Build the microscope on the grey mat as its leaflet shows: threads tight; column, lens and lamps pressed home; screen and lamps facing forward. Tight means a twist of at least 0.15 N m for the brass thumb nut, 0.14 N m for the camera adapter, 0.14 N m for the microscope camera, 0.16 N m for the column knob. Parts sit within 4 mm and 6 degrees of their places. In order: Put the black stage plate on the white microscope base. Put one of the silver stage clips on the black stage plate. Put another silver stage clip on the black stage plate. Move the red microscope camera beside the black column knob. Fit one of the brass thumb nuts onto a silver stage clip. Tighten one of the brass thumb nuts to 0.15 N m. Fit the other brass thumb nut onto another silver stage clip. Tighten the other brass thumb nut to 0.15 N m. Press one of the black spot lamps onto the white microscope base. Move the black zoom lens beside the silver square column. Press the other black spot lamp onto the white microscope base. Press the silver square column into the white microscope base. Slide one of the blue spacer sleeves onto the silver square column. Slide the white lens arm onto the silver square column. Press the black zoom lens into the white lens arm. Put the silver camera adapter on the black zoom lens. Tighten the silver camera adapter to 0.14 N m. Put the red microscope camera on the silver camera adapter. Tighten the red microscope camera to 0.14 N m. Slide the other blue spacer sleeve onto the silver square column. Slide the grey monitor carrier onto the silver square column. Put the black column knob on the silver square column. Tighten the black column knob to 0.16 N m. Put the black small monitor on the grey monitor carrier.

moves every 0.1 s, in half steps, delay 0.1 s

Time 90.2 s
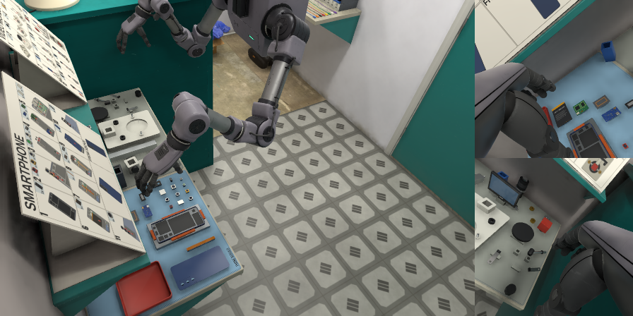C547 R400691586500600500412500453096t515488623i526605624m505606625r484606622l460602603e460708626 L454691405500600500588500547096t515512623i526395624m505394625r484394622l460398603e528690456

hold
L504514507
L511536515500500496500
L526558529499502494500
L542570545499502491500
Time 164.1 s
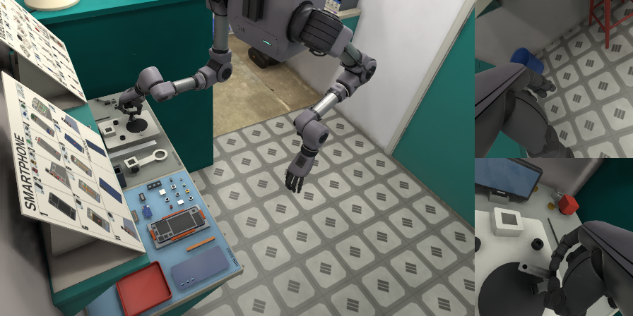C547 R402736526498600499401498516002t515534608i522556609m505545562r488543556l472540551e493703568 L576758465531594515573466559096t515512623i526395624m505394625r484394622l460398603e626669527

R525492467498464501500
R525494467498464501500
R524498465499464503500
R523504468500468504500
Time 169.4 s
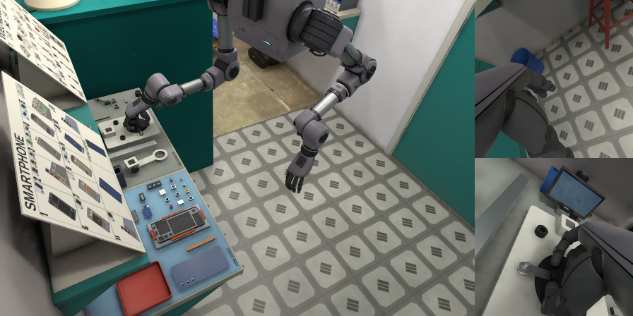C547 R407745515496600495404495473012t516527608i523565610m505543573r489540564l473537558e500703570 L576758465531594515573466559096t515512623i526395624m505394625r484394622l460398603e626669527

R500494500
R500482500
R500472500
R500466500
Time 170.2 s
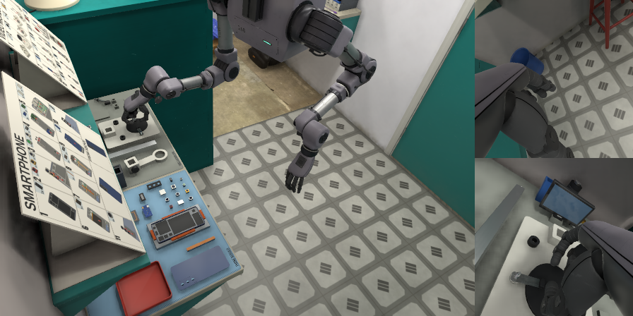C547 R407737515496600494404495473012t516527608i523565610m505544574r489540566l473537559e500703569 L576758465531594515573466559096t515512623i526395624m505394625r484394622l460398603e626669527

hold
Rt500500502i500501502m500500501
Rt499494508i501509510m500501512
Rt499482515i502524516m500510532
Rt500469514i503534512m500538546
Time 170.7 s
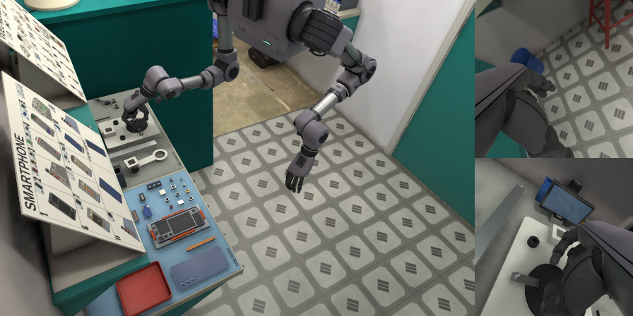C547 R407737515496600495404495473024t515521616i523576621m505544588r489540566l473537559e500703569 L576758465531594515573466559096t515512623i526395624m505394625r484394622l460398603e626669527

Rt501470508i503529504m500559538
Rt501477500i501514499m500545519
Rt500489498i501506498m500527502
Ri500502499m500512499
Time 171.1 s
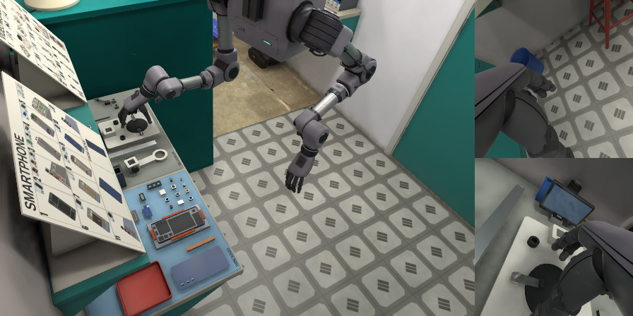C547 R407737515496600495404495473096t515490623i526603625m505599625r489540566l473537559e499703569 L576758465531594515573466559096t515512623i526395624m505394625r484394622l460398603e626669527

hold
Ri500501500
hold
hold
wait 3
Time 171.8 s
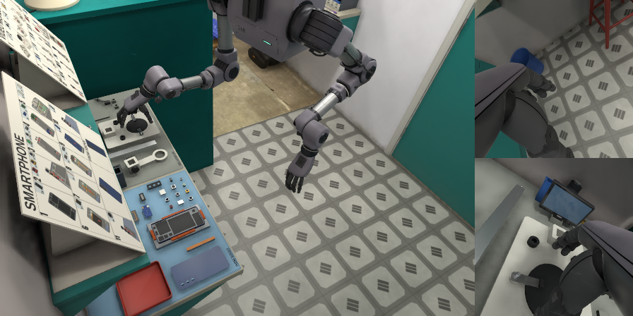C547 R407737515496600495404495473096t515488623i526606624m505607625r489540566l473537559e499703569 L576758465531594515573466559096t515512623i526395624m505394625r484394622l460398603e626669527

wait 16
R483488503504498502500t500505501i500497501m500498500
R460476507509496504500t500509501i499492501m500495500
R430480515515494505500t500512501i499489501m500492500
R410490524518494508500t500512500i499488500m500490500
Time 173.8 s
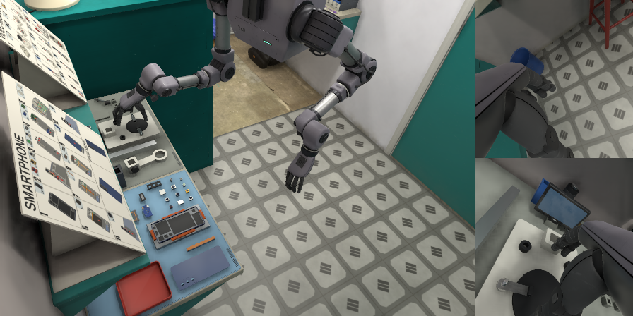C547 R399734517494600501405494470089t515496624i525598625m505602625r489540566l473537559e491703570 L576758465531594515573466559096t515512623i526395624m505394625r484394622l460398603e626669527

R400494530520492511500t500511500i499489500m500489500
R401494532519492512500t500506500i499495500m500489500
R403494532516492512500t500504500i499495500m500494500
R405492531516492512500m500495500
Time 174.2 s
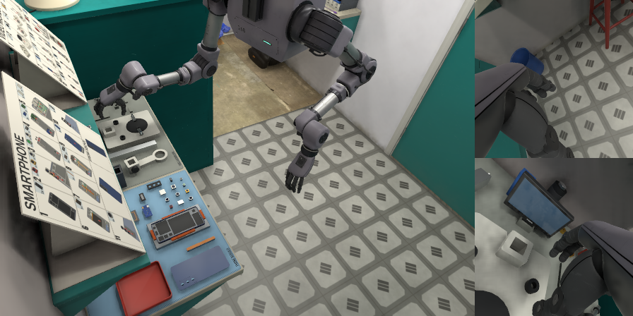C547 R377733524485598514407491464068t515506624i524588625m505589625r489540566l473537559e472700574 L576758465531594516573466559096t515512623i526395624m505394625r484394622l460398603e626669527

R402494531518490515500t500505500i500498500m500499500
R400498527517488518500t500509500i500497500m500497500r500500498l500500499
R400504527517488518500t499500500i500499500r500500501l500500501
R403506528517488518500t500497500r500500501
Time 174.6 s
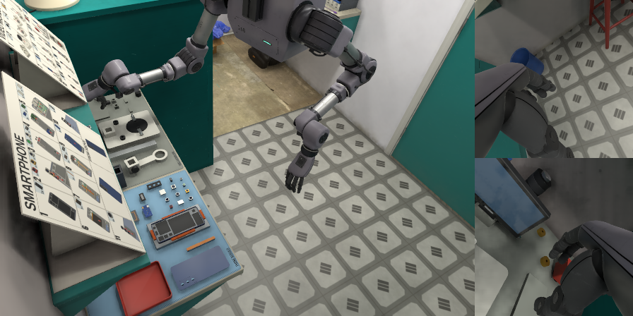C547 R355732531473593525412487455058t515513624i524585625m505587625r489540565l473537559e458695573 L576758465531594516573466559096t515512623i526395624m505394625r484394622l460398603e626669527

R404510530517488518500r500500501l500500501
R410514531516488516500t500498500
R430518526512490514500
R459518517508492509500
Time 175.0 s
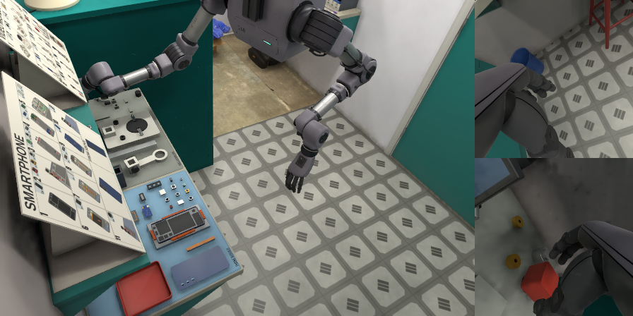C547 R335734538461586533417483446063t515508624i524585625m505586625r489540566l473537560e447690570 L576758465531594515573466559096t515512623i526395624m505394625r484394622l460398603e626669527

R483514507
R494506501502498503500
R500502500
hold
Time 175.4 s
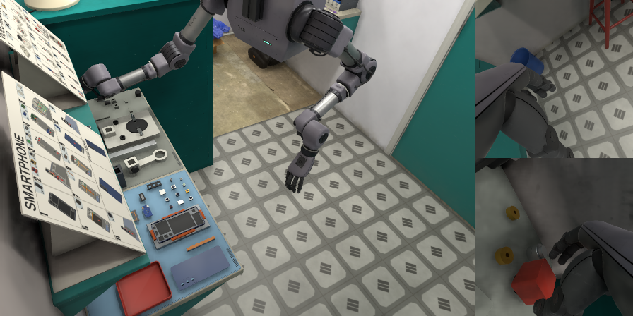C547 R332736539458585534419482444063t515508624i524585625m505586625r489540566l473537560e445689569 L576758465531594515573466559096t515512623i526395624m505394625r484394622l460398603e626669527

R502502499
R498510501
R495518503
R496522505
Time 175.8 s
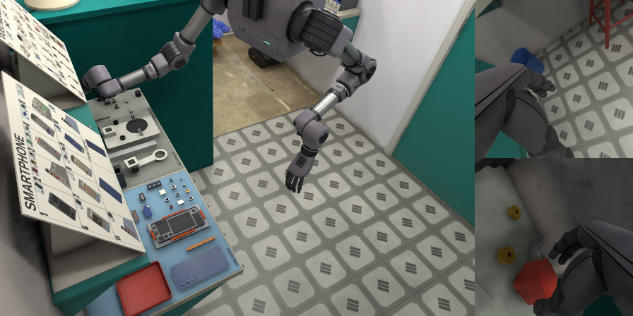C547 R332738540458584534419482444063t515508624i524585625m505586625r489540566l473537560e445689568 L576758465531594515573466559096t515512623i526395624m505394625r484394622l460398603e626669527

R497518502497500499500t500503500i500498500m500498500
R497512502t500506500i499494500m500495500
R497508502
Rt500505500i499495500m500495500
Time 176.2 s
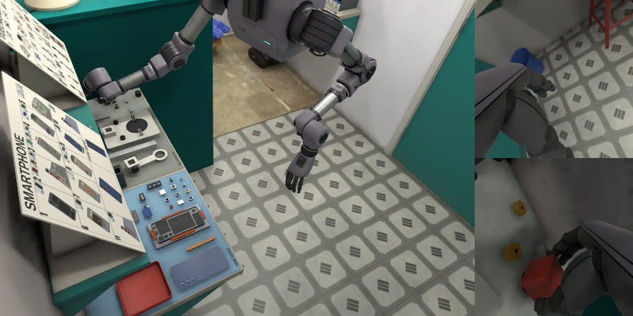C547 R331741540459585533419482444054t515513624i524580625m505582625r489540566l473537560e444688567 L576758465531594515573466559096t515512623i526395624m505394625r484394622l460398603e626669527

Rt500504500i500495500m500495500
Rt500504500i500495500m500495500
Rt500504500i500500501m500495500
Rt500499500i500501500m500499500
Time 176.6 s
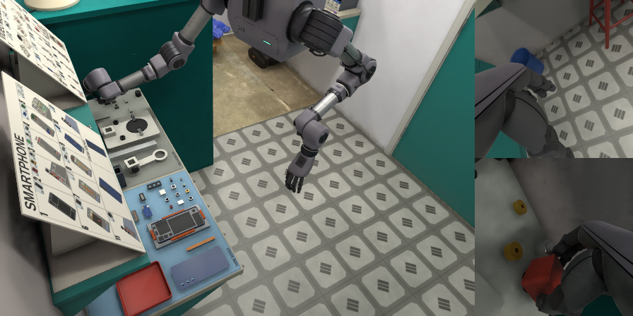C547 R331741540459585533419482444047t515515624i523577626m505577625r489540566l473537560e444688567 L576758465531594515573466559096t515512623i526395624m505394625r484394622l460398603e626669527

Rt501511499i500494499m500496499r500500499l500500499
Rt502523496i499488498m500490498r500500497l500500497
Rt502532492i499484497m500485496
R502496499r500500497
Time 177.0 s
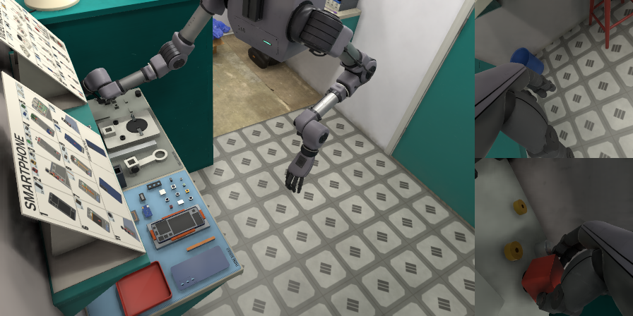C547 R331741540459585533419482444044t515518624i523576625m505576625r489540564l473537557e444688567 L576758465531594515573466559096t515512623i526395624m505394625r484394622l460398603e626669527

R506480503t503532491i499483496m500484495r500500497l500500498
R518464511500502500500l500500498
R548466523501502497500r500500497l500500498
R580478530501502495500r500501497l500500498
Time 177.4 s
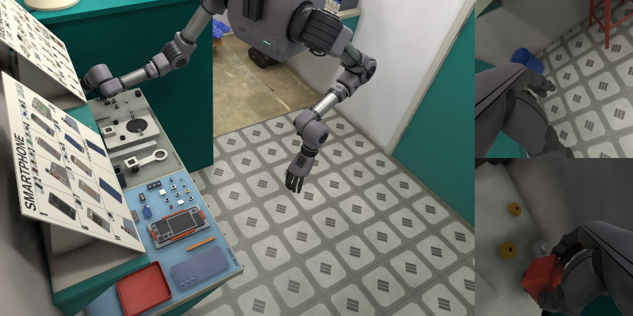C547 R337735543459585533418482445043t514518624i523575625m505576625r489540561l473537555e449691575 L575758465531594515573466559096t515512623i526395624m505394625r484394622l460398603e626669527

R595490533500502493500
R595494533499502494500i499484497r500501497l500501498
R595492533499502494500
R599492536499502494500
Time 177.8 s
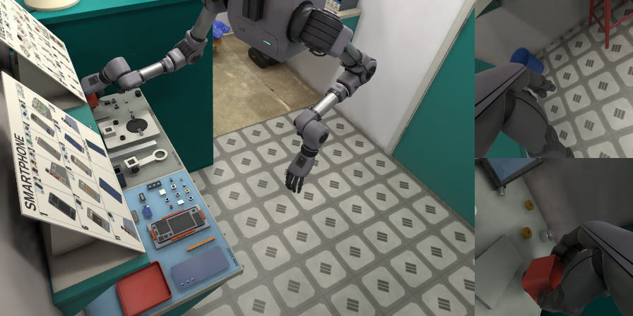C547 R358733550463587533417486446043t514518624i523575625m505576625r488541557l473538553e463694593 L576758465531594516573466559096t515512623i526395624m505394625r484394622l460398603e626669527

R597494537r500501499l500501498
R596494539
R597498541499500503500
R596502542501500506500
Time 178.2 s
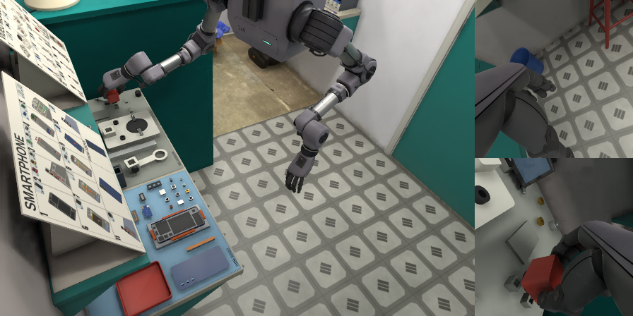C547 R379732558464587533417485446043t514518624i523575625m505576625r488542556l472539551e477691610 L576758465531594516573466559096t515512623i526395624m505394625r484394622l460398603e626669527

R595512538502498508500
R586522534502496508500
R557534523
R523538508
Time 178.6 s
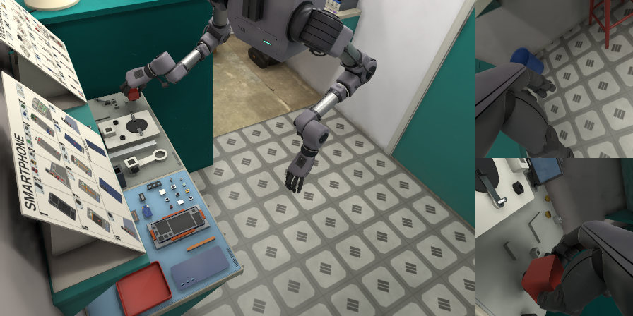C547 R397736565459585533419482445043t514518624i523575625m505576625r488542556l472539551e492686620 L576758466531594516573466559096t515512623i526395624m505394625r484394622l460398603e626669527

R502526499
hold
hold
hold
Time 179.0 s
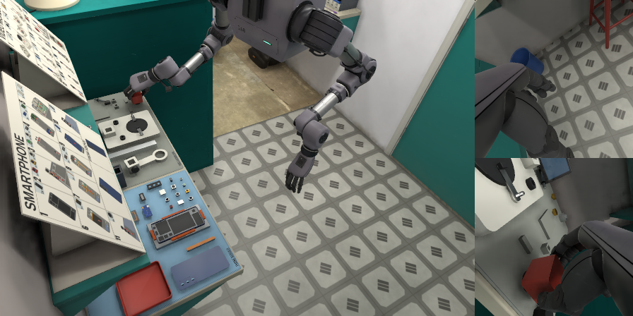C547 R397740565459585533419482445043t514518624i523575625m505576625r488542556l472539551e493687618 L576758466531594516573466559096t515512623i526395624m505394625r484394622l460398603e626669527

hold
hold
R500502500t505532491r500501500l500501500
R500506500
R500508500
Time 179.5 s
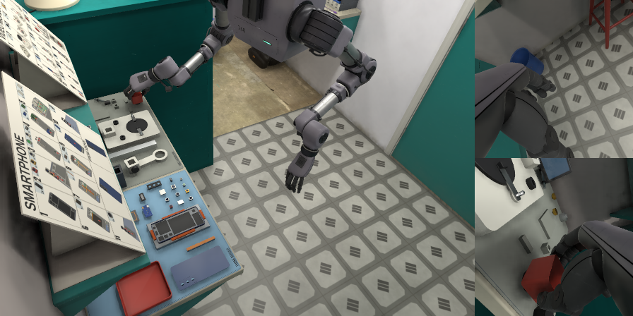C547 R397740565459585533419482445043t516518625i523575625m505575625r488543556l472540551e494688618 L576758465531594515573466559096t515512623i526395624m505394625r484394622l460398603e626669527

R500508500
R500510500
R500498500
R501498502
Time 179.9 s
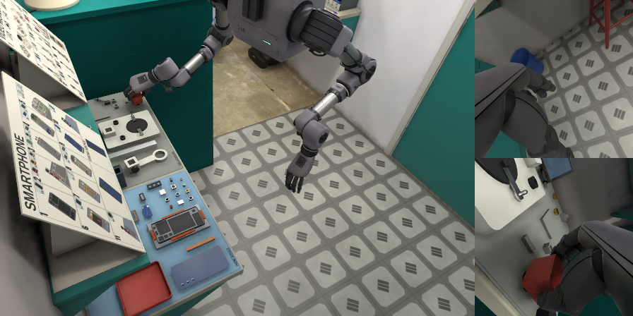C547 R397741565459585533419482445043t515518625i523575625m505575625r488543556l472540551e494688618 L576758465531594515573466559096t515512623i526395624m505394625r484394622l460398603e626669527

hold
hold
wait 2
R500500500t501523494i499489498m500489497
R500498500t500507499i500497499m500497499
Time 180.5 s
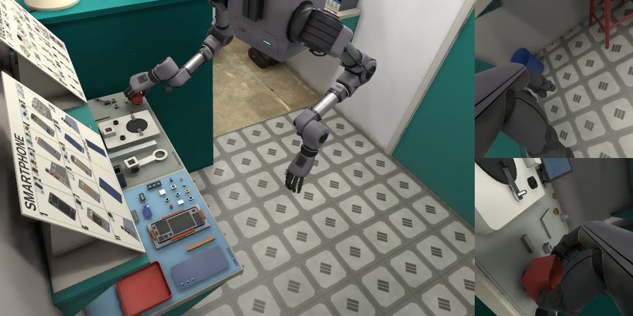C547 R397741565459585533419482445043t516518625i523576625m505575625r488543556l472540551e494688618 L576758465531594515573466559096t515512623i526395624m505394625r484394622l460398603e626669527

Rt500499500i500501500m500501500
hold
Ri500501500m500501500
Rt501500500i500501500m500501500
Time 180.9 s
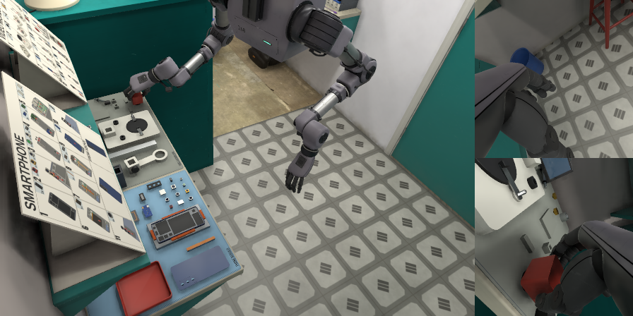C547 R397741565459585533419482445047t516515625i523577625m505577625r488543556l472540551e494688618 L576758465531594515573466559096t515512623i526395624m505394625r484394622l460398603e626669527

R502498499t500498500i500503500m500503500
R503494498t500493499i501507500m500508500r500498503l500499503
R507490496t499491499i501509500m500510500r500499505l500499504
R508486493t499492500i501508500m500508500r500499505l500499504
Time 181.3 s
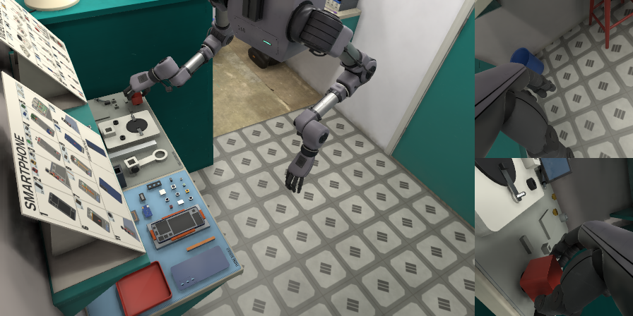C547 R398739565459585533419482445060t516510624i524584625m505584625r488542559l473539553e494688618 L576758465531594515573466559096t515512623i526395624m505394625r484394622l460398603e626669527

R509480492t499496500i500504500m500504500r500499506l500499504
R509480492i500501500m500500501l500499504
R507488496m500499500r500498504
R503496498l500499502
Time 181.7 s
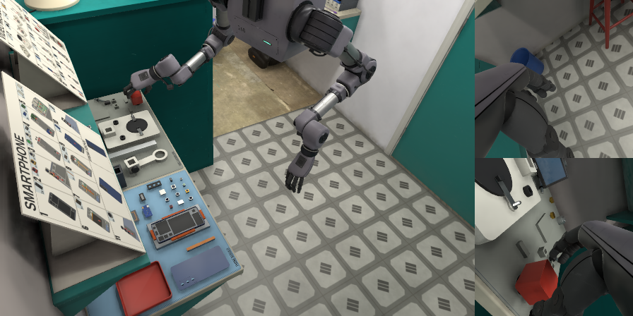C547 R399736563459585533419482445067t515506624i524588625m505588626r489541565l473538558e495688618 L576758465531594515573466559096t515512623i526395624m505394625r484394622l460398603e626669527

hold
hold
R491480496499500498500t500505500i500496500m500497500
R475462489499500494500t500508500i499492500m500493500
R449466472496500484500t500511500i499490500m500490500
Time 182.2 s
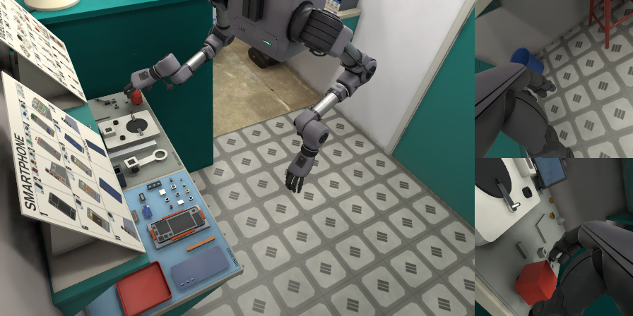C547 R398733563460585533418483445063t515508624i524586625m505586625r489540566l473537559e492687619 L576758465531594515573466559096t515512623i526395624m505394625r484394622l460398603e626669527

R429484453490500478500t500511500i499489500m500489500
R418500441485500478500i500497500m500497500
R417510444483500482500t500499500
R418516450483500487500t500499500i500498500m500498500
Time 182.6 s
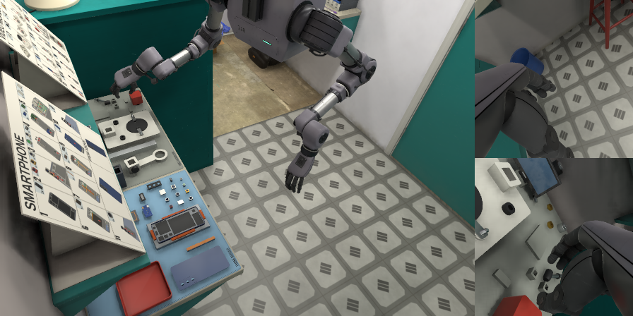C547 R383731552473593525417491446042t515519624i523576625m505576625r489540566l473537559e473691608 L576758465531594515573466559096t515512623i526395624m505394625r484394622l460398603e626669527

R417518451482502489500t500501500i500498500m500498500
R413518453483504491500t501514498i499493499m500493499r500501498l500500499
R411518454485504490500t500501500i500499500m500499500r500500501l500500501
R410518459485504490500t500502500i500499500m500499500r500500501l500500501
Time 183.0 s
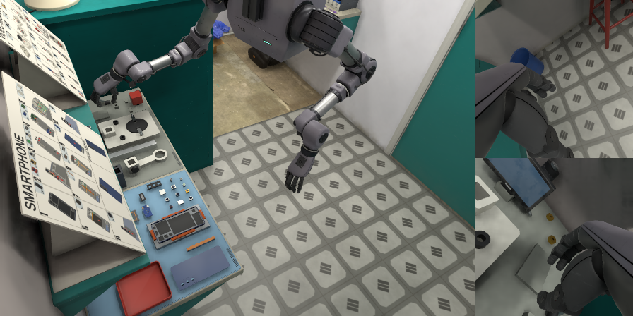C547 R365735541482597514415492448033t515524624i523572625m505572625r489540565l473537559e459693592 L576758465531594515573466559096t515512623i526395624m505394625r484394622l460398603e626669527

R409518462487504489500t500495501i500502501m500502501l500500501
R407518463488504486500
R410518459487504485500
R433518467490504487500t500499500
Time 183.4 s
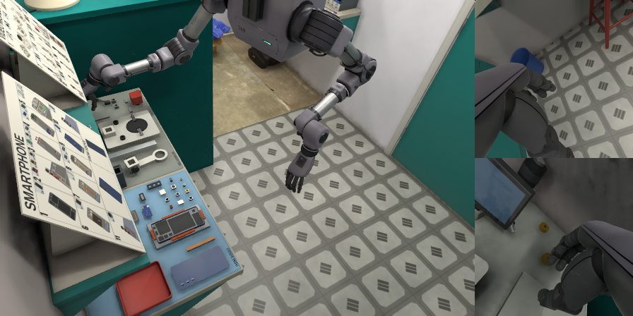C547 R345739532493600504413496451038t515521624i523574626m505574626r489540566l473537560e441686572 L576758465531594515573466559096t515512623i526395624m505394625r484394622l460398603e626669527

R461518476494502490500
R485514490
R496506498
hold
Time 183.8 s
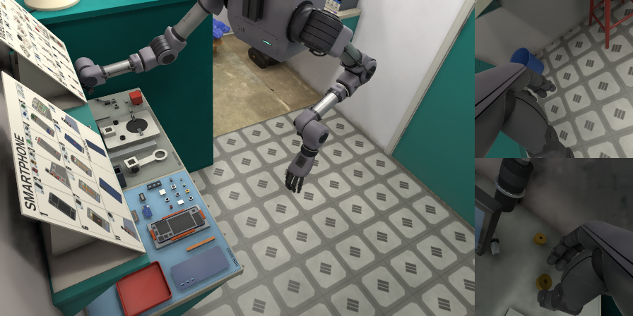C547 R338742528500600500412500452039t515520624i523574626m505574626r489540566l473537560e435681564 L576758465531594515573466559096t515512623i526395624m505394625r484394622l460398603e626669527

hold
R500510500
R501520502
R501522502
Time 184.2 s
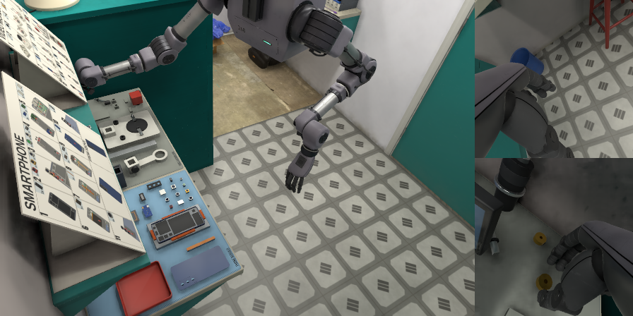C547 R338743528499600500412500452039t515520624i523574626m505574626r489540566l473537560e435681564 L576758465531594515573466559096t515512623i526395624m505394625r484394622l460398603e626669527

R499518503t500501500i500497500m500498500
R498514501500502500500t500505500i499494500m500494500
R500508500i499494500
R500504500i499493499m500494499
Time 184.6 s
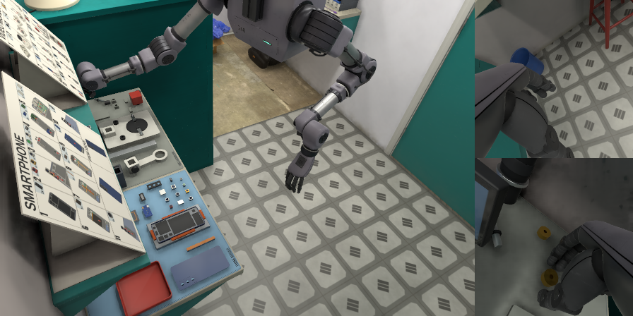C547 R338747528500600500412500453032t515523624i523570626m505570626r489540566l473537560e435681562 L576758465531594515573466559096t515512623i526395624m505394625r484394622l460398603e626669527

Rt500504500i499493499m500494499
Rm500495500
Rt500504500i500496500m500496500
Rt500504500i500496500m500496500
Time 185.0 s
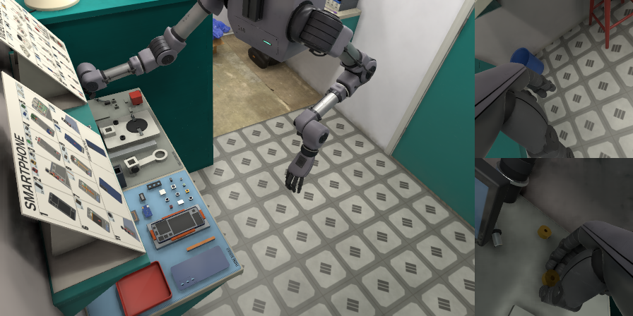C547 R338747528499600500412500453022t515527624i522563625m505564625r489540566l473537560e435680562 L576758465531594515573466559096t515512623i526395624m505394625r484394622l460398603e626669527

Rt500499500i500501500m500498500
Rt500507498i500497499m500497499r500500499l500500499
Rt501516496i500494498m500494497r500500497l500500497
R501498502t501516496
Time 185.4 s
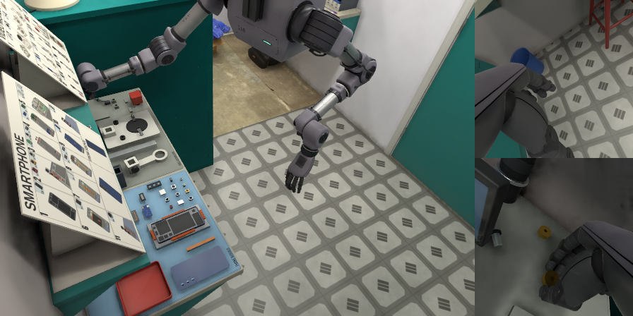C547 R338747528499600500412500453020t515528624i522562625m505562625r489540566l473537559e435680562 L576758465531594515573466559096t515512623i526395624m505394625r484394622l460398603e626669527

R505482504500496500500t501514496m500493497r500500497
R513466506499490503500t501514496i499492498m500491497r500500497l500500498
R529470511500480504500l500500498
R546482513501470506500t501515495i499491497m500490496r500500497l500500498
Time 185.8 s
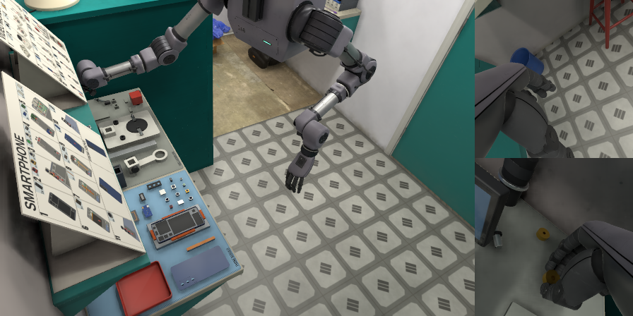C547 R340743529498600500414498448017t515530624i522561625m505563625r489540562l473537556e438684570 L576758465531594516573466559096t515512623i526395624m505394625r484394622l460398603e626669527

R556490509500464504500t501518495m500489496r500500497l500500498
R560494505500462504500t502520494i499490497m500488495l500501498
R559494503502464503500i499491497r500501497l500501498
R560494500501464502500t502520493m500489495l500501498
